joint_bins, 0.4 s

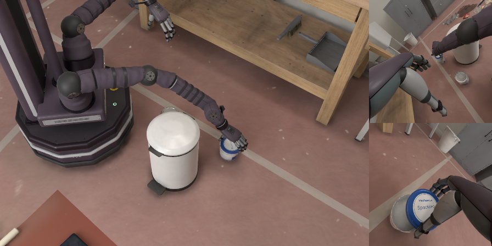R joints -12 99 -60 44 26 18 35, 805 -310 141, 3 -2 -100, 85 -52 4, 112, tips 15 -23 138, 21 103 141, 4 104 141, -12 98 136, -28 99 120. L joints 52 73 113 109 98 -86 -172, 480 102 572, 0 0 -100, -64 76 0, 114, tips 15 25 137, 21 -109 141, 4 -109 140, -13 -110 136, -28 -111 118. Torso joints 5. Camera 400 -1476 1931, 8 59 -80, 99 -13 0

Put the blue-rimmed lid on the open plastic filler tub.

128 139 124 118 127 131 142 218 128 128 128 128 128 128 128 128 128 128 128 128 128 128 128 128 128 128 128 128 128 128 255 128 128 128 128 128 128 128 128 128 128 128 128 128 128 128 128
